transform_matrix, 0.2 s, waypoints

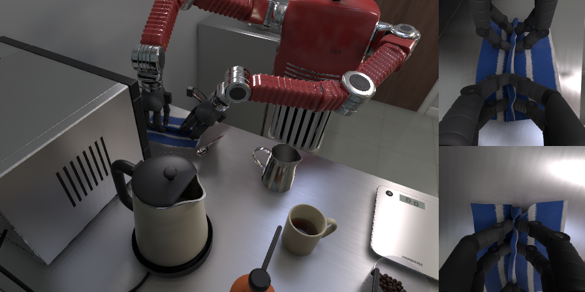R 622 -365 14, 0 0 -100, -97 -25 0, 0, tips 19 -4 146, 18 11 145, -18 8 146, -18 -7 146. L 595 -269 23, 15 -59 -80, -97 -25 0, 0, tips 18 1 146, 18 -7 148, -18 -8 140, -18 7 140. Camera 1174 105 609, -66 -30 -69, -45 89 4
right matrix: 0.255 -0.967 -0.005 0.622 -0.967 -0.255 -0.001 -0.365 -0.001 0.005 -1.000 0.014; gripper: 0.000; thumb: 0.019 -0.004 0.146; index: 0.018 0.011 0.145; middle: -0.018 0.008 0.146; ring: -0.018 -0.007 0.146
left matrix: 0.200 -0.968 0.150 0.595 -0.770 -0.250 -0.586 -0.269 0.605 0.002 -0.796 0.023; gripper: 0.000; thumb: 0.018 0.001 0.146; index: 0.018 -0.007 0.148; middle: -0.018 -0.008 0.140; ring: -0.018 0.007 0.140

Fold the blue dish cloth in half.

right matrix: 0.255 -0.967 -0.010 0.621 -0.967 -0.255 0.001 -0.366 -0.004 0.009 -1.000 0.014; thumb: 0.019 0.029 0.121; index: 0.018 -0.035 0.110; middle: -0.018 -0.036 0.108; ring: -0.018 0.037 0.109
left matrix: 0.201 -0.968 0.149 0.595 -0.770 -0.250 -0.587 -0.270 0.605 0.003 -0.796 0.026; thumb: 0.018 -0.033 0.120; index: 0.018 0.045 0.104; middle: -0.018 0.019 0.123; ring: -0.018 -0.020 0.123
